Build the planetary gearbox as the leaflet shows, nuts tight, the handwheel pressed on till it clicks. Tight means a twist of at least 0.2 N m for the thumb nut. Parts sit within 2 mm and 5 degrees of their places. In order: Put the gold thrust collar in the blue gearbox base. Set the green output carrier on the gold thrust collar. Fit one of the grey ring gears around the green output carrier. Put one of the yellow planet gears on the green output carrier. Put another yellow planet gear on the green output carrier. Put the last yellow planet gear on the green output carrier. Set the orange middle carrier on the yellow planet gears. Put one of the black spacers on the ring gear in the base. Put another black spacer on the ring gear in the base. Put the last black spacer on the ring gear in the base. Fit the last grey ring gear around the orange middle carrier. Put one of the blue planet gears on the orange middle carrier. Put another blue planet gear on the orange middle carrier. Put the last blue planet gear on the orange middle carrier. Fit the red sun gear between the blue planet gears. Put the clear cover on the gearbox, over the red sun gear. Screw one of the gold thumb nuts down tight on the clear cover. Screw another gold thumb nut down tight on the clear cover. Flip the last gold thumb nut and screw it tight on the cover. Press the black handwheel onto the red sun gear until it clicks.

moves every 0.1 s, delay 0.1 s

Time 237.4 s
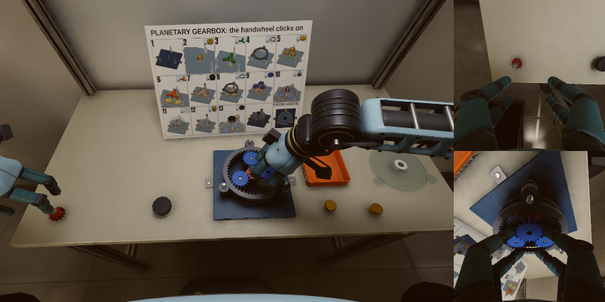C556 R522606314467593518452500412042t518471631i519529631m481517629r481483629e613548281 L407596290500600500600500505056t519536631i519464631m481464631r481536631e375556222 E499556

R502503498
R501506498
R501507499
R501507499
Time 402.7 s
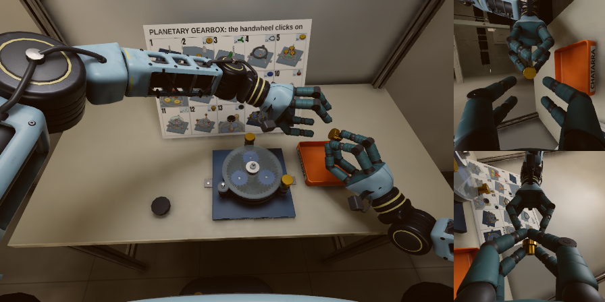C556 R561593322445475580532406493000t519492628i519504627m481515630r481487630e628550241 L552588334591534478467594508038t519528631i519473631m481472631r481527631e444540304 E499556

hold
Rt500502499i500498499m500490496r500511496
Rt500510495i500486493m500481491r500520490
Rt500514494i500480489m500475488r500525487
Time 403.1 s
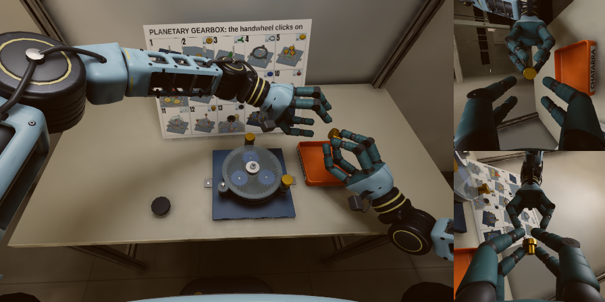C556 R561593322445475580532406493007t519487630i519510629m481516631r481487631e628550241 L552588334591534478467594508038t519528631i519473631m481472631r481527631e444540304 E499556

Rt500511495
Rt500505498i500492496m500482492r500519491
Rt500498501i500502501m500491497r500509496
Rt500494502i500507503m500497499r500504498
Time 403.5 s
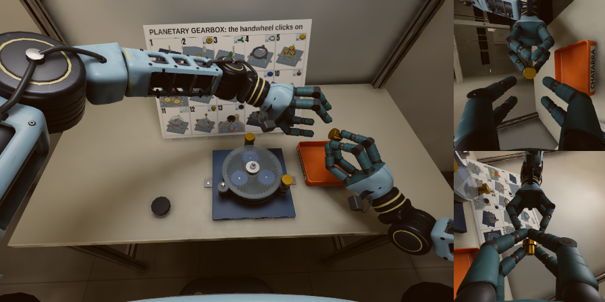C556 R561593322445475580532406493000t519492628i519504626m481515630r481487631e628550241 L552588334591534478467594508038t519528631i519473631m481472631r481527631e444540304 E499556

Rt500495502i500507503r500504499
Rt500497501i500504502m500496499r500506498
Rt500506498i500492497m500486495r500515494
Rt500513494i500482490m500477489r500524488
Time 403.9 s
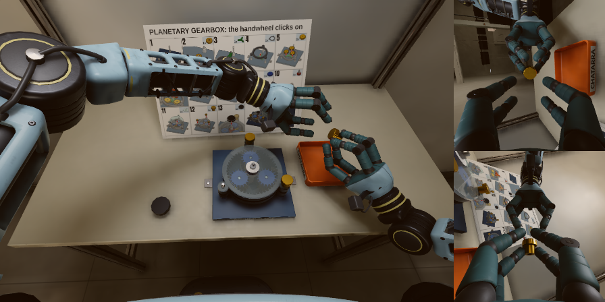C556 R561593322445475580532406493006t519487629i519509629m481515631r481486631e628550241 L552588334591534478467594508038t519528631i519473631m481472631r481527631e444540304 E499556

Rt500513494i500481490m500476488r500525487
Rt500509496i500487493m500477489r500524488
Rt500502500i500497499m500487495r500515494
Rt500495503i500507503m500497499r500505499
Rt500494502r500504498
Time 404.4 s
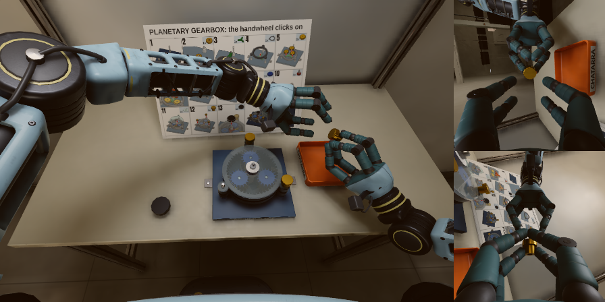C556 R561593322445475580532406493000t519492628i519504627m481514630r481487631e628550241 L552588334591534478467594508038t519528631i519473631m481472631r481527631e444540304 E499556

Ri500506502m500497499 L503500498
Rt500503499i500496498m500488496r500513495 L507502496
Rt500511495i500485492m500479491r500522490 L513505495e515502499
Rt500514494i500480489m500476488r500525487 L516506495e518504499
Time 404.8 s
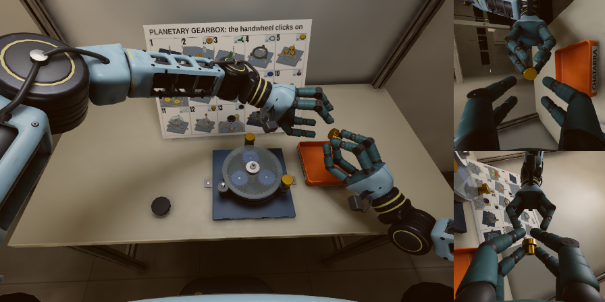C556 R562593322445475580532406493003t519489629i519507628m481515631r481487631e628550241 L553588333591534478467594508038t519528631i519473631m481472631r481527631e445540304 E499556

Ri500485492m500476488 L517507495
Rt500504499i500494497m500484493r500517492 L515506495
Rt500497501i500504501m500494497r500508497 L511504496
Rt500495502i500507503m500497499r500504499 L507502496
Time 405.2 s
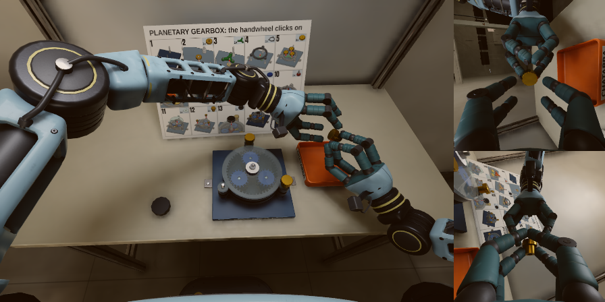C556 R561594322445475580532406493000t519491628i519504627m481515631r481487631e628551241 L559591332591534478467594508038t519528631i519473631m481472631r481527631e451542303 E499556

Ri500507503
Rt500499501i500502501m500493498r500507498
Rt500507497i500490495m500483493r500517492
Rt500514494i500480490m500475488r500525487
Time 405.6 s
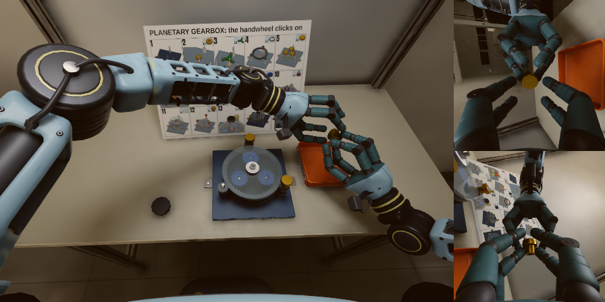C556 R561593322445475580532406493005t519488630i519509629m481516631r481487631e628551241 L560592332591534478467594508038t519528631i519473631m481472631r481527631e452543303 E499556

Rt500512494i500482490
Rt500507496i500489494m500479490r500522489
Rt500501500i500499500m500489496r500512495
Rt500494502i500508503m500497499r500504499
hold
